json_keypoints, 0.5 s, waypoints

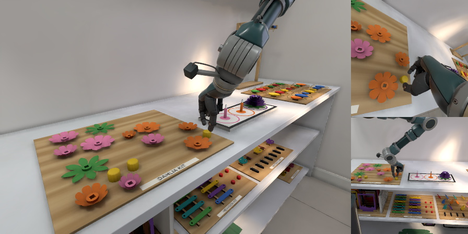R 314 -310 49, 0 0 -100, 77 -64 0, 17, tips 15 24 124, 16 69 125, 6 44 73, -10 41 65, -21 39 59. Base. Camera 100 158 261, 54 -77 -35, -82 -57 -2
{"arm": {"points": [314.3, -310.4, 169.3, 300.0, -298.1, 49.3, 328.6, -322.1, 49.3], "thumb": [15.2, 24.0, 123.7], "index": [15.6, 68.9, 124.8], "middle": [6.2, 43.8, 72.9], "ring": [-9.5, 40.6, 64.9], "little": [-21.5, 39.4, 58.7]}, "base": [0.0, 0.0, 0.000]}

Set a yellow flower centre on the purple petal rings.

{"arm": {"points": [312.8, -311.0, 147.3, 297.1, -297.4, 27.3, 328.7, -324.0, 27.3], "thumb": [15.2, 21.3, 124.5], "index": [15.7, 71.9, 125.7], "middle": [6.1, 43.9, 73.7], "ring": [-9.6, 40.6, 65.2], "little": [-21.5, 39.3, 59.7]}}
